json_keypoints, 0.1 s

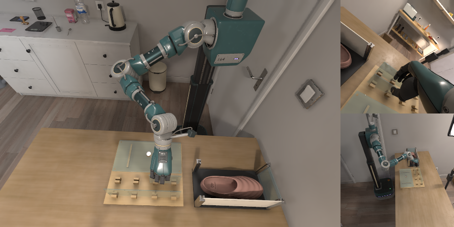R 519 -332 153, -1 0 -100, 99 -16 -1, 21, tips 15 29 124, 21 65 126, 4 65 125, -13 65 122, -28 67 109. Base. Camera 738 -377 802, -62 13 -77, 14 99 5
{"arm": {"points": [519.6, -331.8, 272.8, 498.3, -328.6, 153.0, 538.8, -335.1, 152.6], "thumb": [15.4, 28.8, 124.3], "index": [20.6, 64.7, 125.9], "middle": [3.9, 65.1, 125.4], "ring": [-13.0, 65.0, 121.6], "little": [-27.8, 67.0, 108.7]}, "base": [0.0, 0.0, 0.000]}

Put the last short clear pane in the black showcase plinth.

{"arm": {"points": [519.5, -330.7, 246.0, 498.6, -328.6, 126.0, 539.4, -335.0, 125.9], "thumb": [15.4, 28.9, 124.3], "ring": [-13.0, 65.2, 121.7]}}
